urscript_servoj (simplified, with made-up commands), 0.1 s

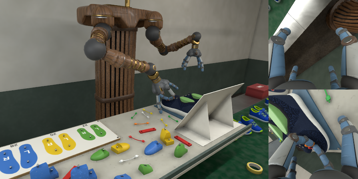R joints 39 84 -119 131 43 -41 -77, 486 62 79, 17 57 -80, -97 -4 -24, 5, tips 0 -12 163, 116 0 177, 0 13 163, -117 0 177. L joints -56 -66 102 135 80 -115 96, 266 605 220, 0 0 -100, 0 -100 0, 195, tips 0 110 179, 110 0 179, 0 -110 179, -110 0 179. Torso joints 495. Base. Camera 1336 -947 557, -74 60 -31, 62 79 4
right: servoj([0.6826, 1.4593, -2.0756, 2.2850, 0.7584, -0.7177, -1.3490])
right: rq_move(248)
right: set_thumb([0.000, -0.012, 0.163])
right: set_index([0.116, 0.000, 0.177])
right: set_middle([0.000, 0.013, 0.163])
right: set_ring([-0.117, 0.000, 0.177])
left: servoj([-0.9799, -1.1468, 1.7748, 2.3563, 1.3934, -2.0059, 1.6822])
left: rq_move(0)
left: set_thumb([0.000, 0.110, 0.179])
left: set_index([0.110, 0.000, 0.179])
left: set_middle([0.000, -0.110, 0.179])
left: set_ring([-0.110, 0.000, 0.179])
set_torso([0.495])
set_base([0.000, 0.000, 0.0000])

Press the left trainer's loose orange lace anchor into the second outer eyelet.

right: servoj([0.6797, 1.4552, -2.0791, 2.2769, 0.7581, -0.7135, -1.3516])
right: rq_move(239)
right: set_thumb([0.000, -0.017, 0.163])
right: set_index([0.118, 0.000, 0.176])
right: set_middle([0.000, 0.017, 0.163])
right: set_ring([-0.118, 0.000, 0.176])
left: servoj([-0.9826, -1.1475, 1.7754, 2.3546, 1.3941, -2.0061, 1.6832])
set_base([0.000, 0.000, 0.0005])
